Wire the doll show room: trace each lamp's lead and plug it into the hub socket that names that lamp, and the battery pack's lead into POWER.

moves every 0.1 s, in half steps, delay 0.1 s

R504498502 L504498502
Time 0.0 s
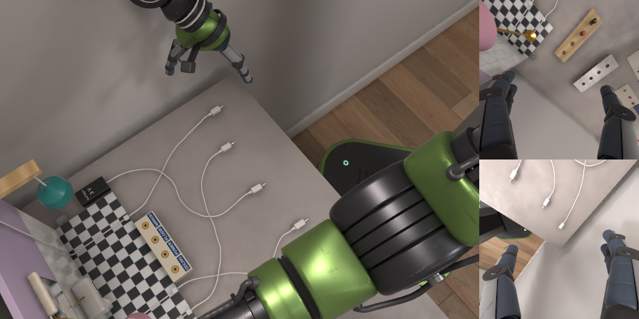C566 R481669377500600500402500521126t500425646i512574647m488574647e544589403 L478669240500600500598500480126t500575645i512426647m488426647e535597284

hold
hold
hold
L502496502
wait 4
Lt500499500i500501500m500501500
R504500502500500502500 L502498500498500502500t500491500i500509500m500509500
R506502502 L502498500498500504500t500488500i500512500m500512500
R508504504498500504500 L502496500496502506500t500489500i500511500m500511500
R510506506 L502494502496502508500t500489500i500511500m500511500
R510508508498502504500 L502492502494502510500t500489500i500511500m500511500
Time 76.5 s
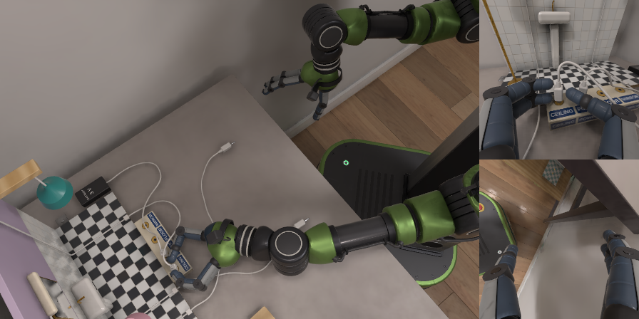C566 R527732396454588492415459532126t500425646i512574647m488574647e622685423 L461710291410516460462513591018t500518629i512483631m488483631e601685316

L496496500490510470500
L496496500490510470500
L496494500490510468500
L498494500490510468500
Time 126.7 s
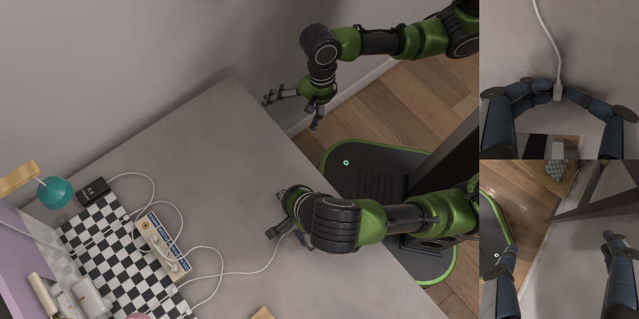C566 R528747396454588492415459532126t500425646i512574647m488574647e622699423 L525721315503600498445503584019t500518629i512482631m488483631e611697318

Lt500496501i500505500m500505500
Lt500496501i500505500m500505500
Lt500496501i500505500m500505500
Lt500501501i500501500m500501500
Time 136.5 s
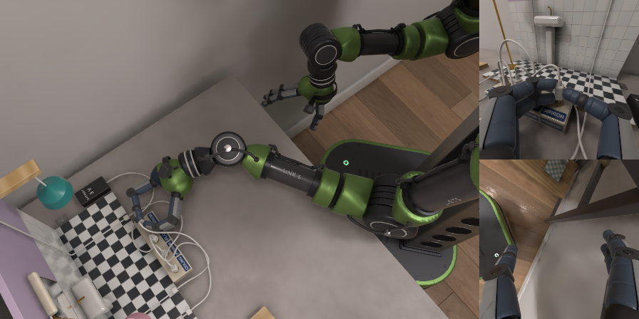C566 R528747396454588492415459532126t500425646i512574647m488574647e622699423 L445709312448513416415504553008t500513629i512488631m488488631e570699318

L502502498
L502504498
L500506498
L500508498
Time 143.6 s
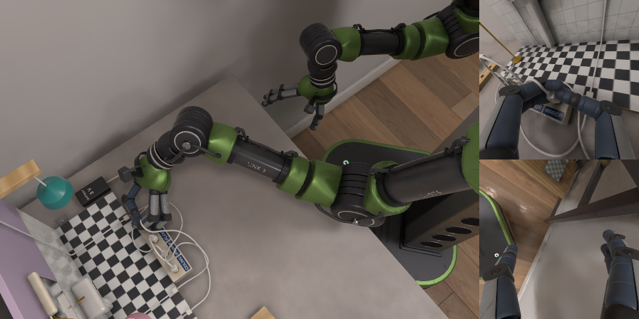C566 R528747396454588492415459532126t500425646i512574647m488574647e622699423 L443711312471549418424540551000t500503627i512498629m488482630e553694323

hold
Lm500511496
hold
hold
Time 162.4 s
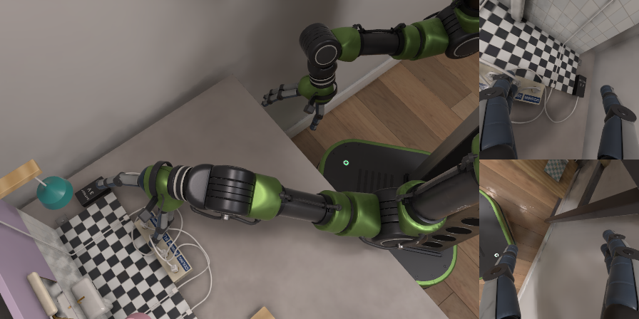C566 R528747396454588492415459532126t500425646i512574647m488574647e622699423 L442697316433572482434454560126t500575645i512426647m488427647e570699313

L498518498
Lm500498499
hold
hold
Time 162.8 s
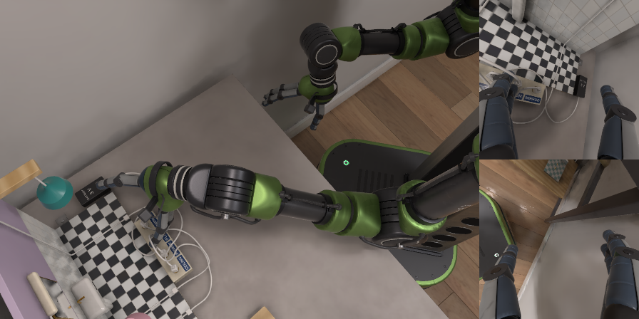C566 R528747396454588492415458532126t500425646i512574647m488574647e622699423 L443697315433572481434455560126t500575645i512426647m488427647e570699313

Lm500497499
hold
Li500501500
Lm500503501
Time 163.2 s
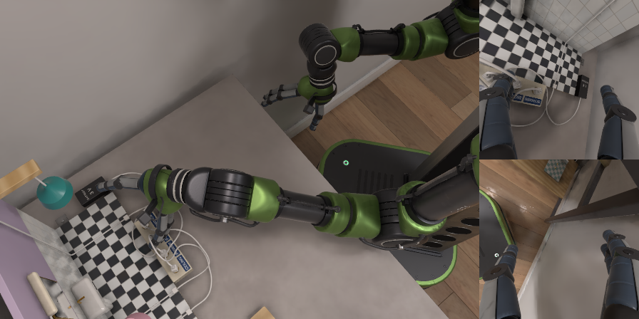C566 R527747396454588492415459532126t500425646i512574647m488574647e622699423 L442699315433572482434454559126t500575645i512426647m488422645e571699313

L504494500m500504502
L504490498i500499500m500505502
L506484498m500506502
L506480498m500506502
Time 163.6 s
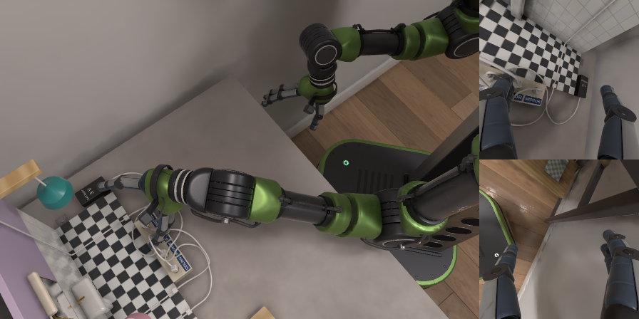C566 R527747396454588492415459532126t500425646i512574647m488574647e622699423 L442699315433572482435453559126t500575645i512426647m488423645e571699313

L504478500m500506502
L500478502
L498482506i500499499
L496486508m500501501
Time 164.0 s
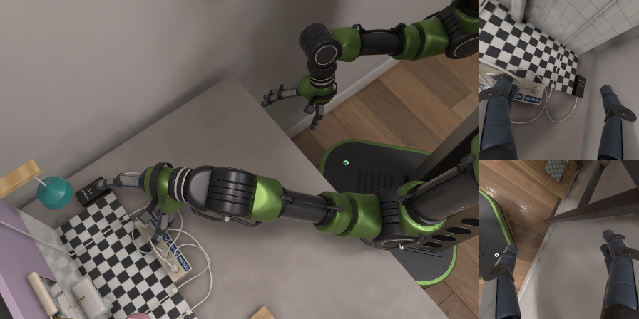C566 R527747396454588492415459532126t500425646i512574647m488574647e622699423 L442695315432572482435453559126t500575645i512426647m488428647e570699313

L498494506m500498499
hold
hold
Lm500499500
hold
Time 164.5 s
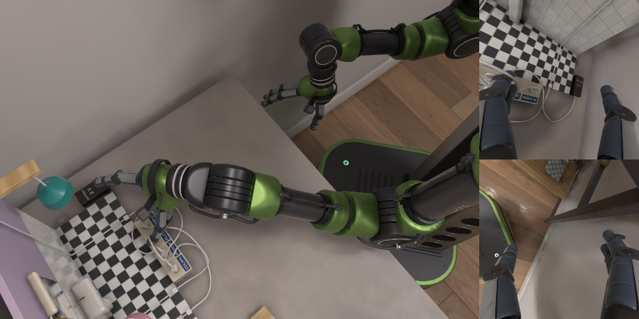C566 R527747396454588492415459532126t500425646i512574647m488574647e622699423 L442695316432572482435453559126t500575645i512426646m488425646e569699313

hold
L500504500
L500508502
L498512502
L498514500
L496514500
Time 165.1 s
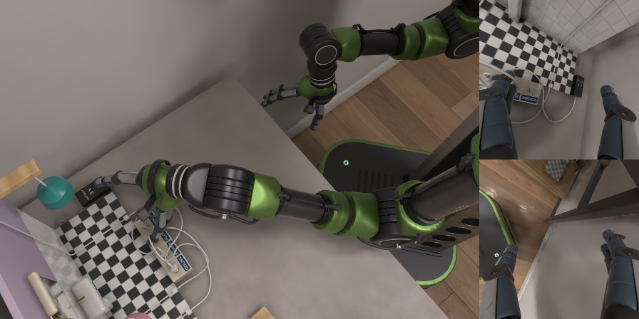C566 R527747396454588492415459532126t500425646i512574647m488574647e622699423 L442696316432572482435453559126t500575645i512426646m488425646e570699313

L496516498m500501500
L496520498
L496522498
L496522498m500501501
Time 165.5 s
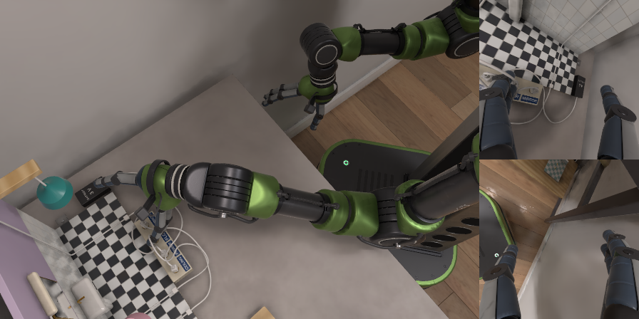C566 R528747396454588492415458532126t500425646i512574647m488574647e622699423 L441696316433572481434454559126t500575645i512426646m488426646e569699313

hold
hold
hold
L498512500
L500502500
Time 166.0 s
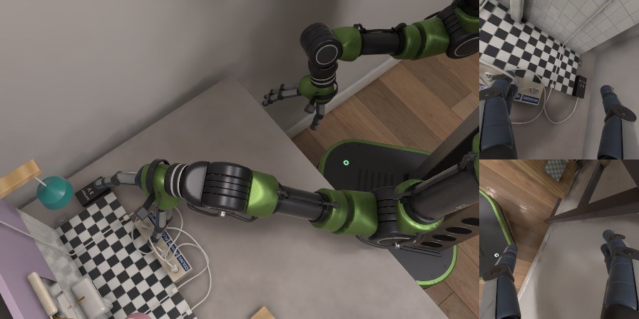C566 R528747396454588492415458532126t500425646i512574647m488574647e622699423 L442697316434573480433456560126t500575645i512426646m488427647e568699313

L504492500m500499500
L506484500
L510480502m500499500
L516478506
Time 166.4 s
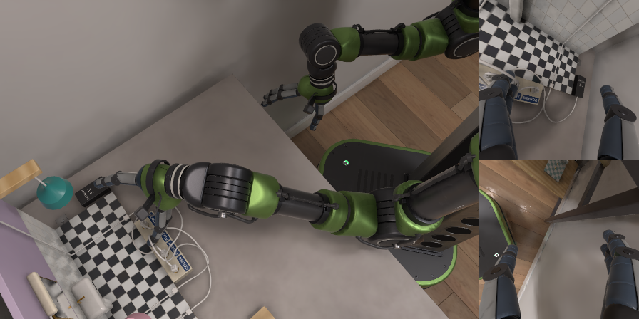C566 R527747396454588492415459532126t500425646i512574647m488574647e622699423 L442696316434572482434454559126t500575645i512426646m488426647e569699313

L522480512500500502500
L526484516496500502500
L530488518490500502500
L532490518486498504500
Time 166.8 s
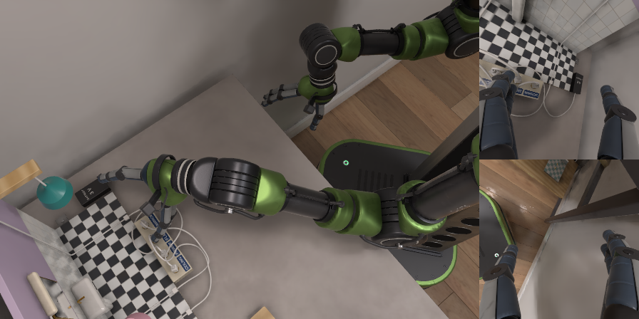C566 R527747396454588492415459532126t500425646i512574647m488574647e622699423 L445693318432571481435454560126t500575645i512426646m488426647e572700313

L536492520480498506500
L540494520476496506500
L546496521472496508500
L550500521470496508500
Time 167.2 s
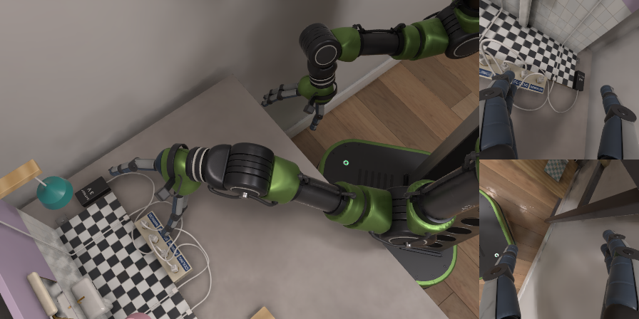C566 R527747396454588492415459532126t500425646i512574647m488574647e622699423 L451692321431566472435459564126t500575645i512426646m488426647e578700314

L552506519468496508500
L552508517466496508500
L552512513464496508500
L550516511464496508500
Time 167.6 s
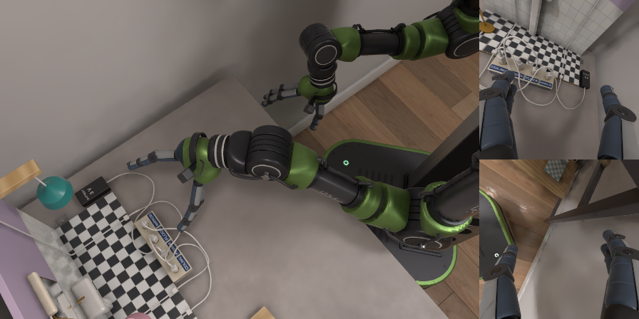C566 R527747396454588492415459532126t500425646i512574647m488574647e622699423 L459693323429557459435469569126t500575645i512426646m488426647e586701312

L548520509462496510500
L546524507462494510500
L542526506462494510500
L538530504462496510500
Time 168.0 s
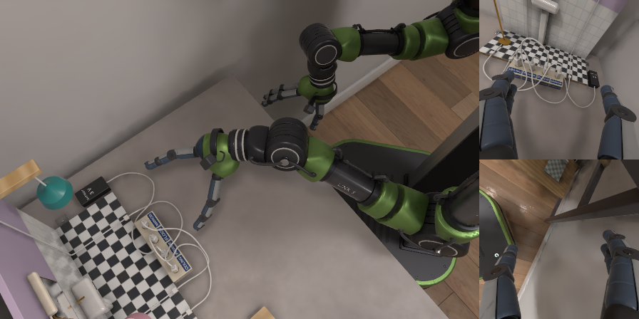C566 R527747396454588492415459532126t500425646i512574647m488574647e622699423 L466696324428543447434480573126t500575645i512426646m488426647e594700309

L532532502464496508500
L528536500464496508500
L522534500466496508500
L518534500468496508500
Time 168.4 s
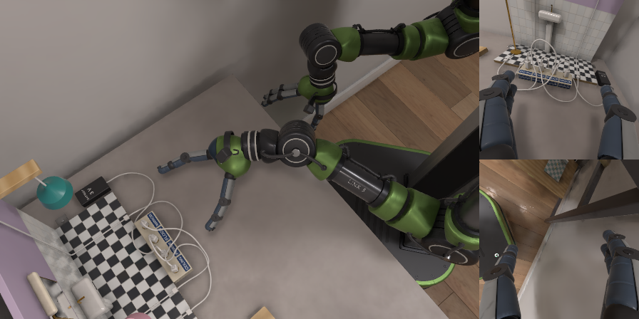C566 R527747396454588492415459532126t500425646i512574647m488574647e622699423 L470701324427529438433491574126t500575645i512426646m488426647e598700306

L514534500472496508500
L510534498474496506500
L506532498478498506500
L504526498482498504500
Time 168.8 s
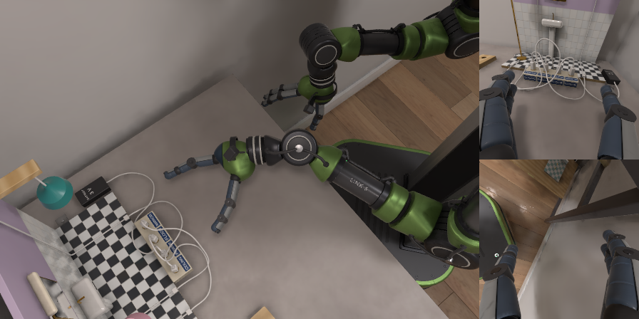C566 R527747396454588492415459532126t500425646i512574647m488574647e622699423 L472706324428516433432500573126t500575645i512426646m488426647e599699305

L502516498488500504500
L502508500
hold
hold
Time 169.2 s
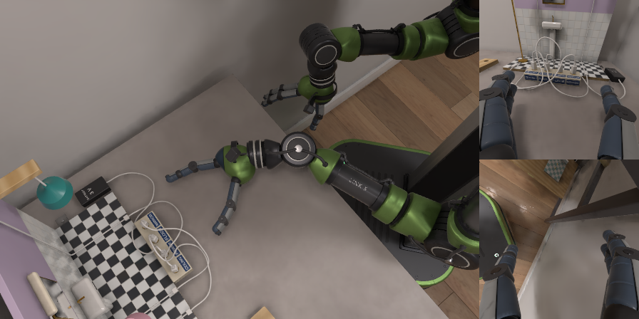C566 R527747396454588492415459532126t500425646i512574647m488574647e622699423 L472708324427512432432503573126t500575645i512426646m488426647e599699304

hold
hold
L504492502502500498500
L508486506502500496500
L512480508504500496500
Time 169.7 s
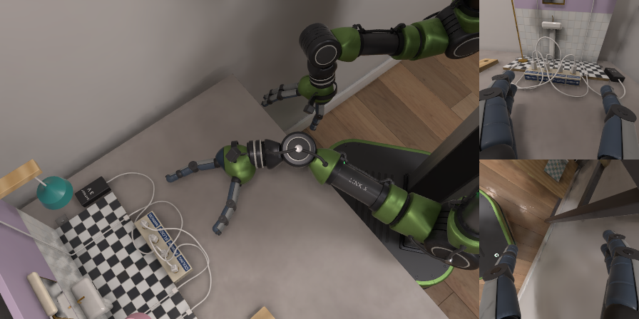C566 R527747396454588492415459532126t500425646i512574647m488574647e622699423 L472708324428512432432503573126t500575645i512426646m488426647e599699304

L516478512504502494500
L520472514506502494500
L522470516506502494500
L524468516506502494500
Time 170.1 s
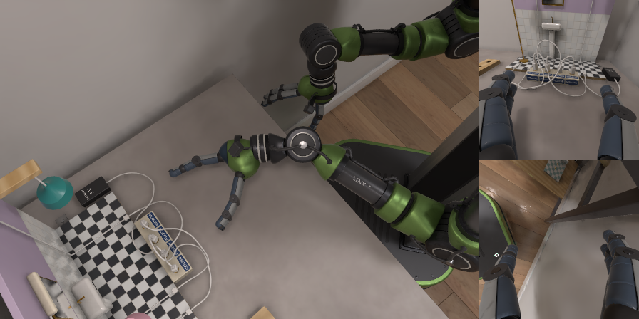C566 R527747396454588492415459532126t500425646i512574647m488574647e622699423 L475704326427516433433503574126t500575645i512426646m488426647e599699304

L524468516506502492500
L524466516508504492500
L524466516508504492500
L524466516508504492500
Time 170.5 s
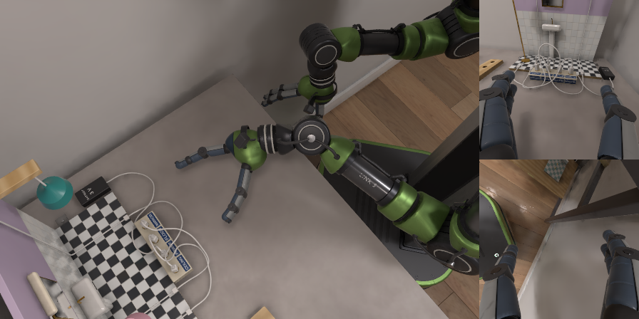C566 R527747396454588492415459532126t500425646i512574647m488574647e622699423 L479699329427522435434503575126t500575645i512426646m488426647e600699302

L522466516506502492500
L522468518506502492500
L520470518506502494500
L516474516506502494500
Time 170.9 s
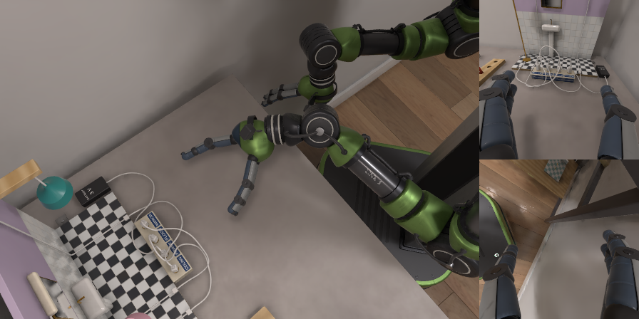C566 R527747396454588492415459532126t500425646i512574647m488574647e622699423 L481695331427527437435503576126t500575645i512426646m488426647e600699301

L514478514
hold
hold
hold
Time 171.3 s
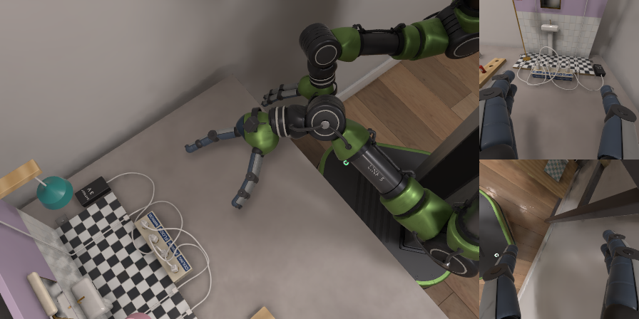C566 R527747396454588492415459532126t500425646i512574647m488574647e622699423 L483692333427530438436503577126t500575645i512426646m488426647e598699301

L502498500
hold
hold
hold
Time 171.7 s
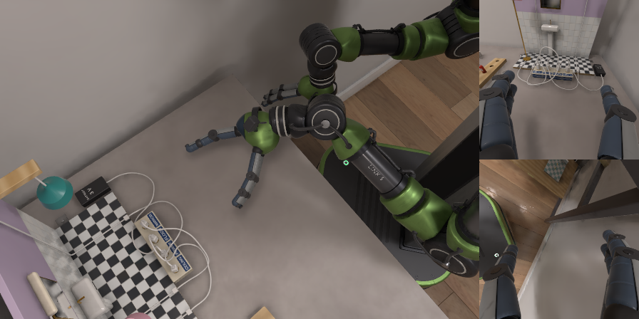C566 R527747396454588492415459532126t500425646i512574647m488574647e622699423 L483692333427530438436503577126t500575645i512426646m488426647e598699301

hold
hold
hold
hold
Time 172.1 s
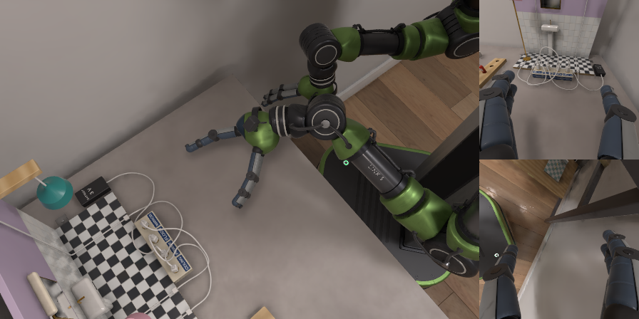C566 R527747396454588492415459532126t500425646i512574647m488574647e622699423 L483691333427530438436503577126t500575645i512426646m488426647e598699301

done
